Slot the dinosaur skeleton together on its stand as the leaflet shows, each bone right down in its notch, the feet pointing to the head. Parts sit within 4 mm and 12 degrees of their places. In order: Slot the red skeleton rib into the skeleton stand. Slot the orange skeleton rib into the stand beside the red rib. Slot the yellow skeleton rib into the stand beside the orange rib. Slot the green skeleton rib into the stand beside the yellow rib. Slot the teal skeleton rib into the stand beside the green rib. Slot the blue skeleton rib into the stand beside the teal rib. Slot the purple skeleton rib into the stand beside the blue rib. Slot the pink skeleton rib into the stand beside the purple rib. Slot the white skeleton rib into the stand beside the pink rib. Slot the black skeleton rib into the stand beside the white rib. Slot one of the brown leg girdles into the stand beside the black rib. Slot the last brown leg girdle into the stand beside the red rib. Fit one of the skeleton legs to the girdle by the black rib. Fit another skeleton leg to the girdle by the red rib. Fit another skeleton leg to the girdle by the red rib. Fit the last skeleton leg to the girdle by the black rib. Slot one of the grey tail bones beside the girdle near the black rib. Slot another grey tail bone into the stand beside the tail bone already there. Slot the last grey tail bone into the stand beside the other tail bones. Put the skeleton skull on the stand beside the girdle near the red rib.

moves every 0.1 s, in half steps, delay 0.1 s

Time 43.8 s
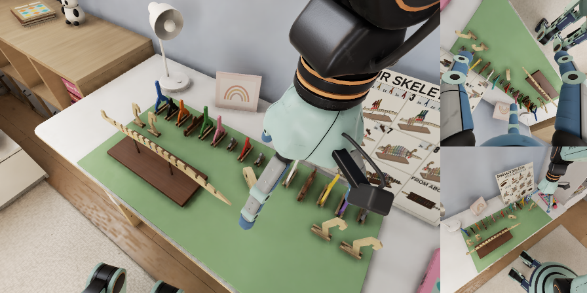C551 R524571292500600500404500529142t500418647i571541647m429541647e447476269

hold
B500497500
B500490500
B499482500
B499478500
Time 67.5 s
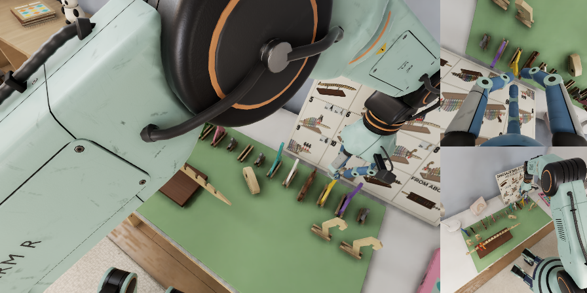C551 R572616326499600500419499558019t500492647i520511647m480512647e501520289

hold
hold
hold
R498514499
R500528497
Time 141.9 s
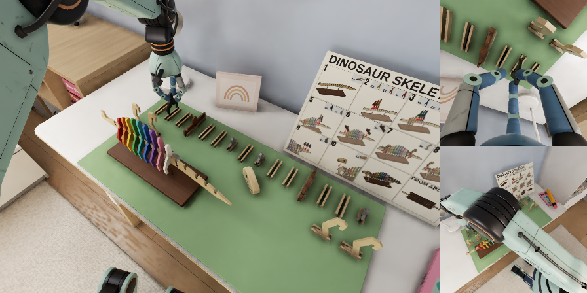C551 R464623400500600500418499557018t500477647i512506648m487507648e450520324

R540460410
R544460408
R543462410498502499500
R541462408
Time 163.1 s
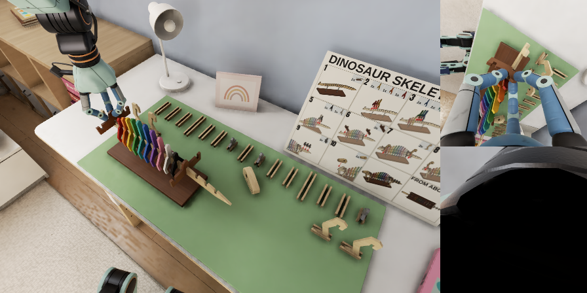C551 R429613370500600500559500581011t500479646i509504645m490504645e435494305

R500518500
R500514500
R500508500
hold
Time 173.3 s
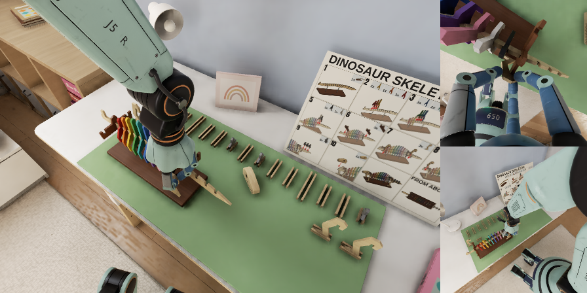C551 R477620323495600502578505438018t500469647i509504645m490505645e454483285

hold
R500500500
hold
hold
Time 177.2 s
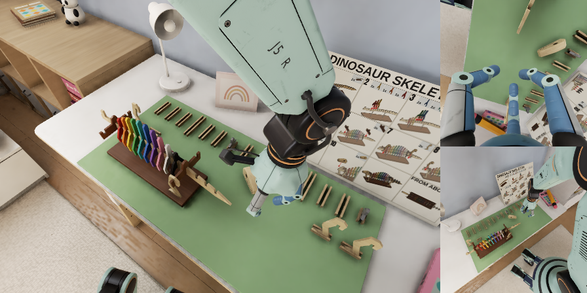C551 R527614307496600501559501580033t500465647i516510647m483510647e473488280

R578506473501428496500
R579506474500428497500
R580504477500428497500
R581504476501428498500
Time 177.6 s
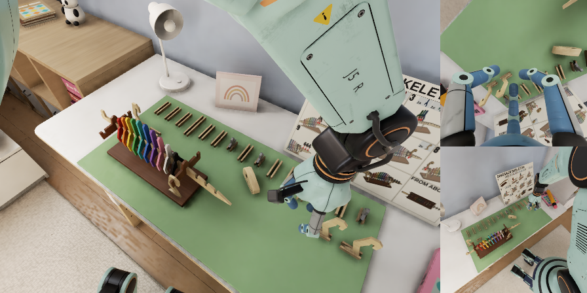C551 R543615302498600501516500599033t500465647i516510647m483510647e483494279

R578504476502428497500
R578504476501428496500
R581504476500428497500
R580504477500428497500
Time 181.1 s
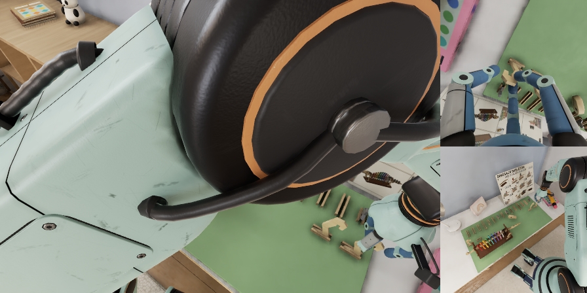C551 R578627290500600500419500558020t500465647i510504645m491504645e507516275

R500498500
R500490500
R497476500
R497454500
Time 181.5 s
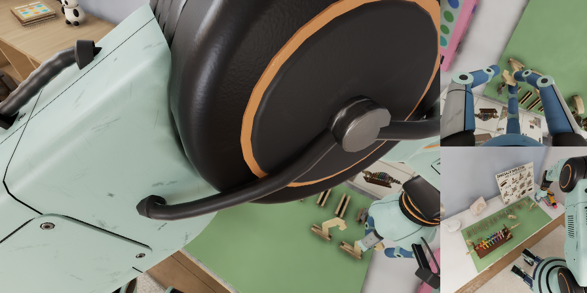C551 R578626290500600500419500558021t500465647i510504645m491504645e507516275

R499432502
R497410500
R489400504
R461414516
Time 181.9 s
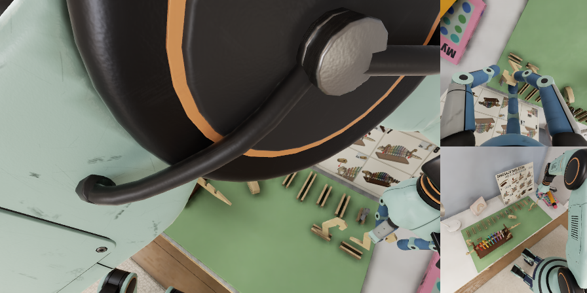C551 R578612290501600500419501558021t500465647i510504645m491504645e502509273

R431436528
R414456538
R408470543
R402480547
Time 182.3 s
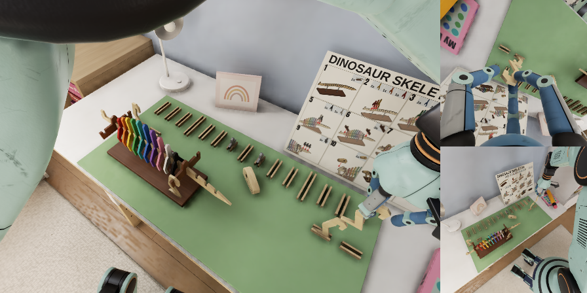C551 R565597296501600500419501558021t500465647i510504645m491504645e489496274

R402484547
R399484544
R398482543
R400480543
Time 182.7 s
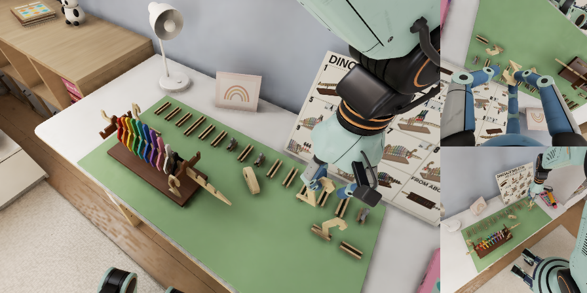C551 R546593305501600500419501558021t500465647i510504645m491504645e473486276

R400480543
R400484543
R400486543
R401484546
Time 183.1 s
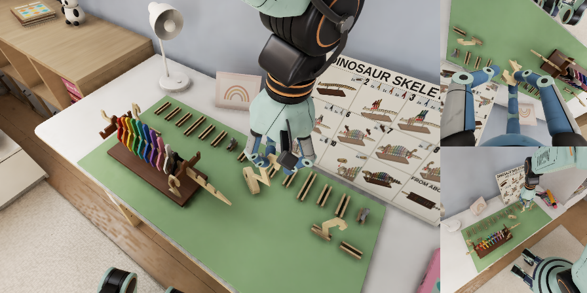C551 R521588315501600500419501558021t500465647i510504645m491504645e459480275

R402484547
R402484547
R404484548
R404484548
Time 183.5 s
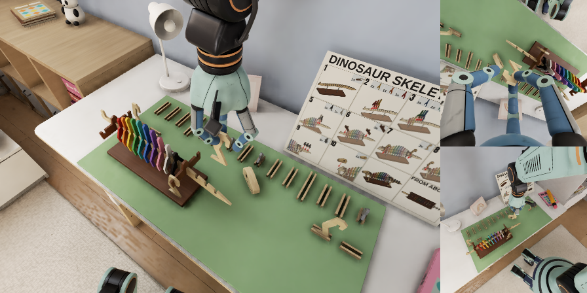C551 R499585325501600500419501558021t500465647i510504645m491504645e448476271

R401480548
R402480547
R405480546
R402482547
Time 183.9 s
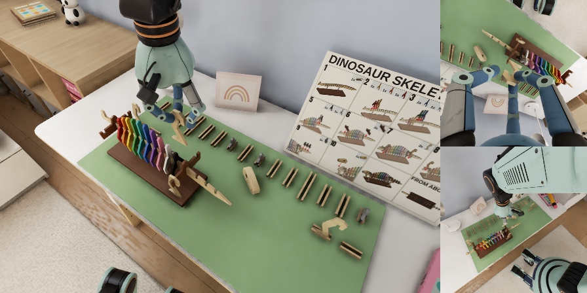C551 R478581335501600500419501558021t500465647i510504645m491504645e443474269

R402484547
R400484547
R398482546
R402484547
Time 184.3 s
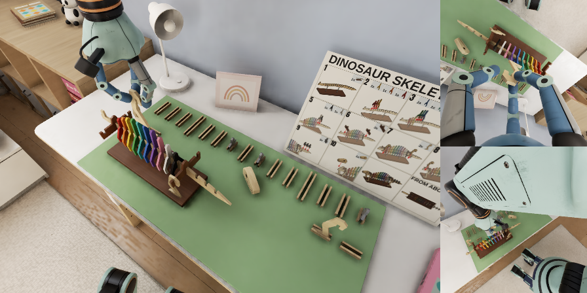C551 R459577344501600500419501558021t500465647i510504645m491504645e440474270

R407486548
R404492548
R405500546
R412518541
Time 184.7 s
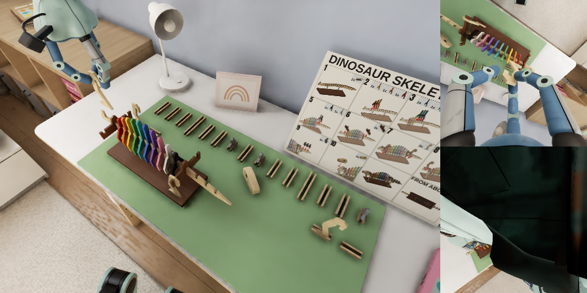C551 R437574354501600500419501558021t500465647i510504645m491504645e437476276

R422538534
R439558524
R458570516
R478574509
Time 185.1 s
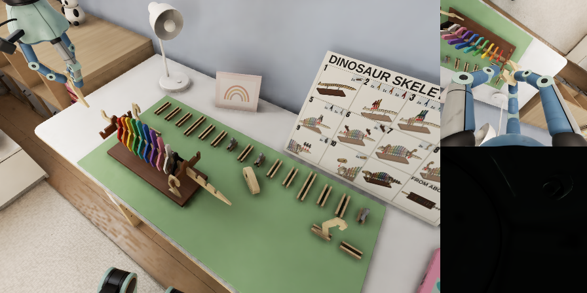C551 R418581362501600499419501558021t500465647i510504645m491504645e433481286

R492574504
R499574502
R498574499
R498574499
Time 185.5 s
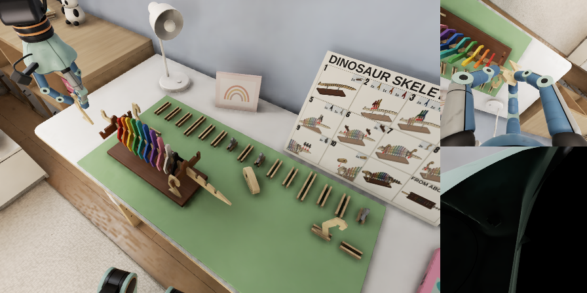C551 R415597364500600500419501558021t500465647i510504645m491504645e431485294

R503572500
R516556499
R527536498
R529520494
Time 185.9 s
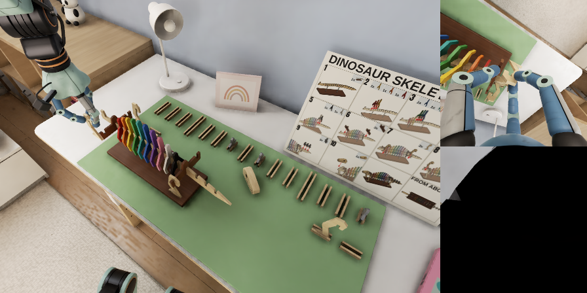C551 R416612364500600500419500558021t500465647i510504645m491504645e430491301

R524508495
R513500500
hold
R500500500
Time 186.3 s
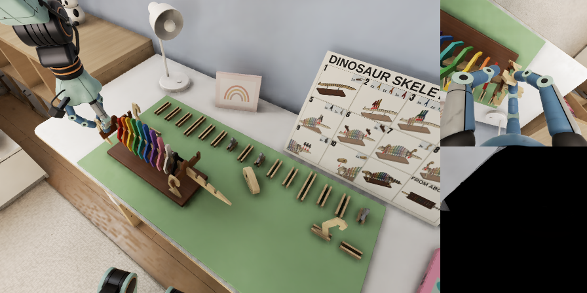C551 R421615363500600500419500558021t500465647i510504645m491504645e432491302

hold
hold
R501502498497500500500
R501508498493500502500
R501514498
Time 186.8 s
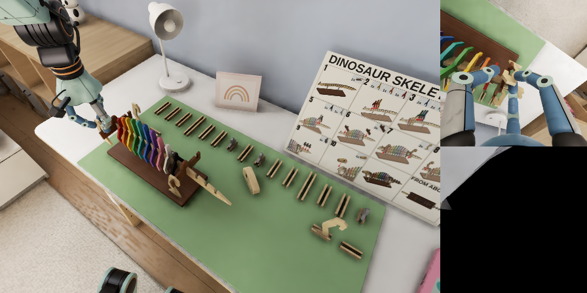C551 R421615362500600498419501558021t500465647i510504645m491504645e432491302

R500518500
R500518500
R500516500
R500514500
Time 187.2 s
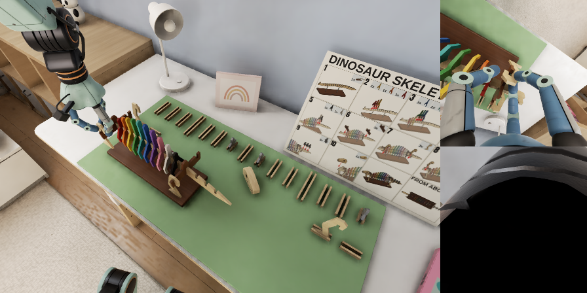C551 R421619362499600497419501558021t500465647i510504645m491504645e432494305

R500514500
R500510500
R500506500
hold
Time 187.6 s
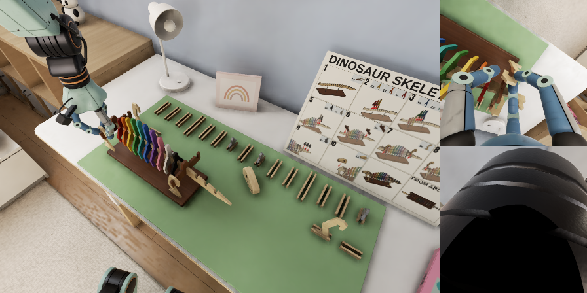C551 R421622362499600497419501558021t500465647i510504645m491504645e432495306

hold
R500500500
hold
hold
R500504500
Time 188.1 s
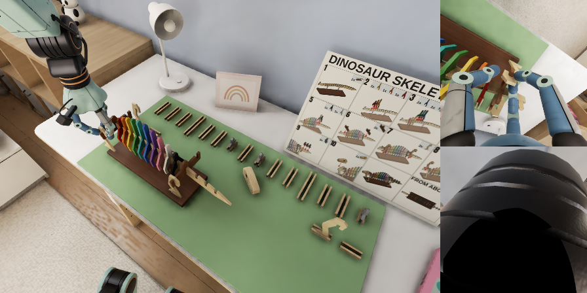C551 R421622362499600497419501558021t500465647i510504645m491504645e432495306

R500508500
R499508502498502499500
R499508502
hold
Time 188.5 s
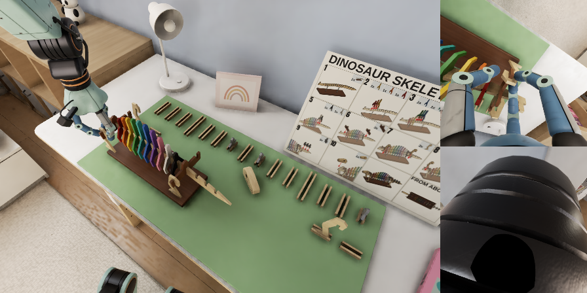C551 R421623363500600496419502559021t500465647i510504645m491504645e432496307

hold
hold
Ri503501500m497501500
hold
Ri502502500m498502500
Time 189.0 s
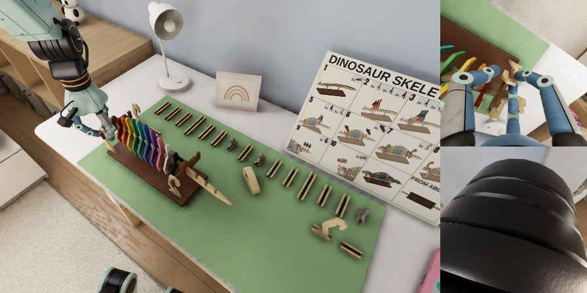C551 R421624363500600496419502559022t500465647i511504645m490504645e432496308

Ri502502500m498502500
Ri502502500m498502500
Ri503503501m496503501
Ri504503501m496503502
Rm496503502
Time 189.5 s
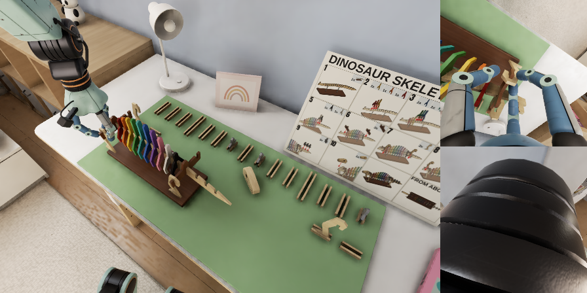C551 R421624363500600496419502559027t500465647i514507645m487507645e432496308

hold
Rm496503502
Rm495504502
Rm495503502
R500498500m495502501
R500482500m495501501
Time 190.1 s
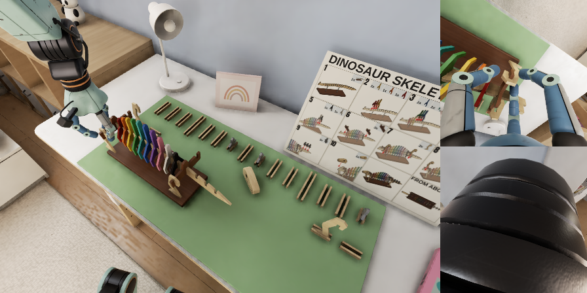C551 R421624362500600496419502559033t500465647i517509646m484510647e432496308

R500460500m496499500
R505432506m500498499
R511418518m503499499
R526444552502500501500i500500501
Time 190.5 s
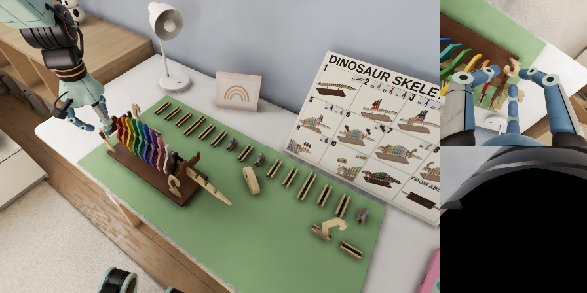C551 R421617363500600496419502559035t500465647i517509646m480510647e432492303

R539480582503498500500
R547512598503498500500m501500500
R546530595503500500500
R542544581504500498500
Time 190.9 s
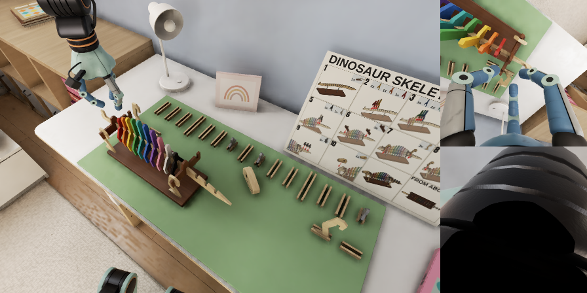C551 R429609378499600498419501558034t500465647i517509647m483510646e435497308

R530548560
R516540535
R506528512
R502514501
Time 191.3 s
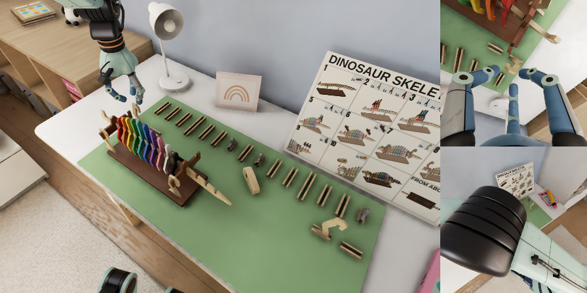C551 R435617391500600499419501558033t500465647i517509647m483510647e437509319

hold
R500502500502500501500
hold
hold
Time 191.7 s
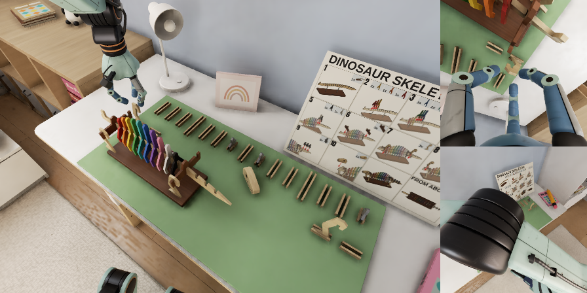C551 R436619392500600500419500558033t500465647i517509647m483510647e437510319

hold
R498514499
R500530497
R500538497500498500500
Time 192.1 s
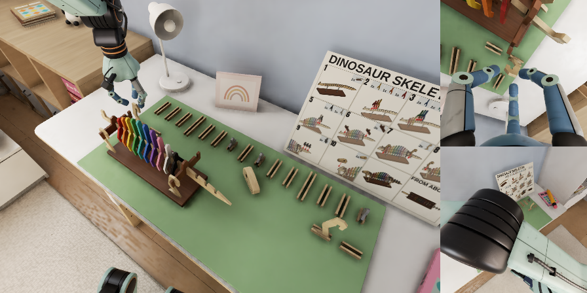C551 R436621392500600500419500558033t500465647i517509647m483510647e437510319

R498534499
R498518499
hold
R500500500
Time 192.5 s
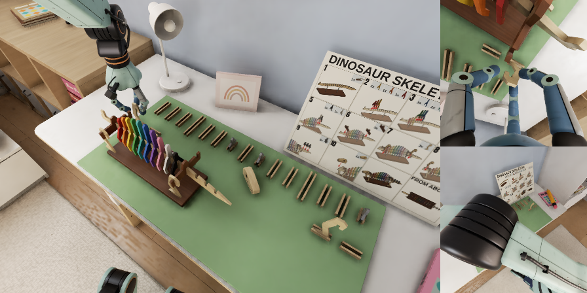C551 R435627392500600500418500557033t500465647i517509647m483510647e437513321

hold
Ri497499500m503499500
Ri495498499m503498500
Rm504498499
Ri495497498m504497499
Ri495497498m504497499
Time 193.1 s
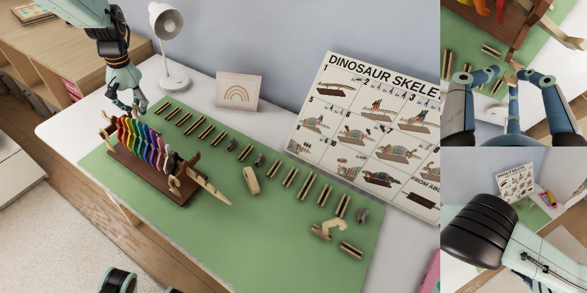C551 R435627392500600500418500557028t500465647i513507646m486508646e437513321

Rm504498499
Ri496498498m504498498
Ri496498498m505498498
Ri496498498m505498498
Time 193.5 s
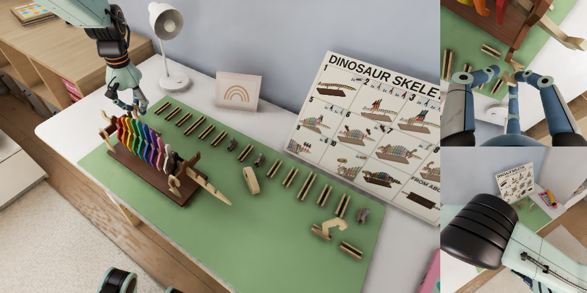C551 R435627392500600500418500557022t500465647i509505645m490506645e437513321

hold
hold
R500490500i496500499
R498476499
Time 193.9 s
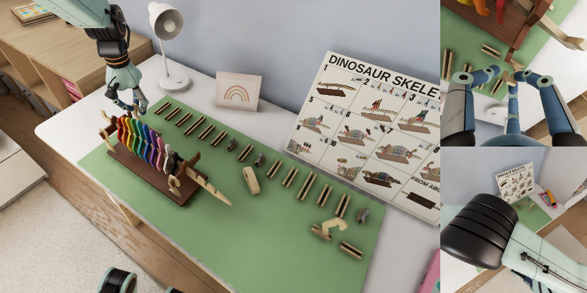C551 R435627392500600500418500557021t500465647i509504645m490505645e437513321

R495458494
R488448486
R476452472498502499500
R470466460
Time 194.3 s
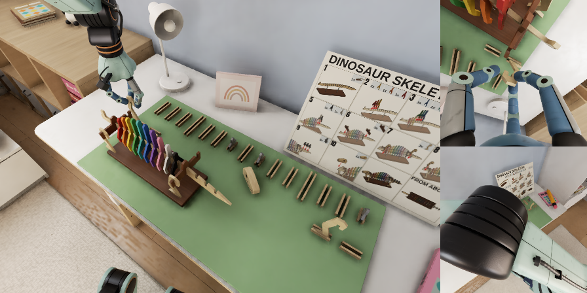C551 R433618389500600500418500557021t500465647i509504645m490505645e436508318

R487486458
R510502463
R518506473
R509502484
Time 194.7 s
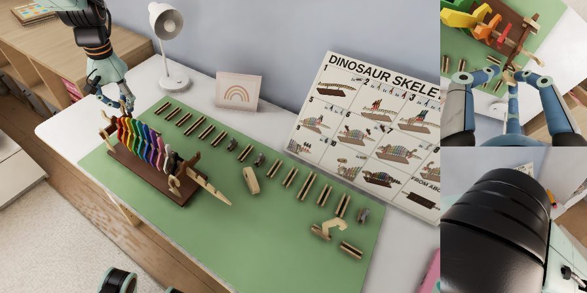C551 R432615381500600500419500558021t500465647i509504645m490505645e436501312

R503500492
hold
hold
hold
hold
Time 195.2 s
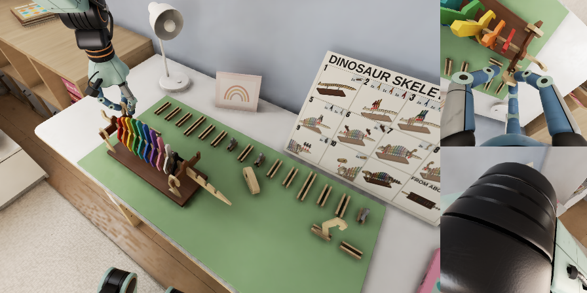C551 R433615379500600500419500558021t500465647i509504645m490505645e436500311

R500500500498504499500
R501502498497508500500
R500510497
R500516497
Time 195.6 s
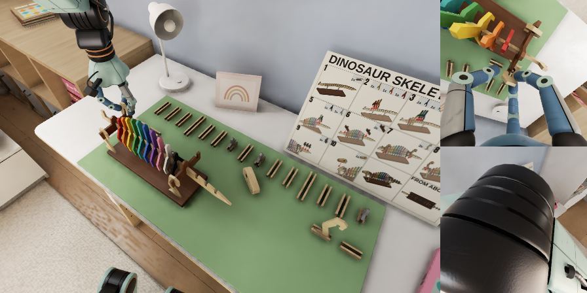C551 R433616379500600498420501560021t500465647i509504645m490505645e436500311

R500518500
R500516500
R500514500
R500512500
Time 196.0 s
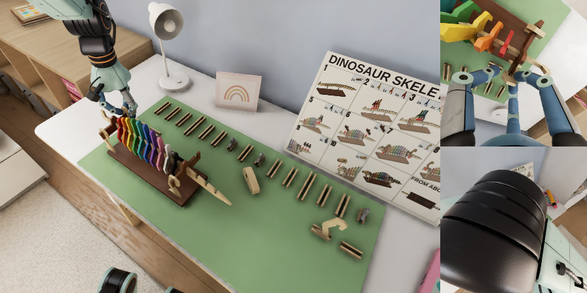C551 R433619379500600498421501561021t500465647i509504645m490505645e436502313

R500508500
R502506501
hold
hold
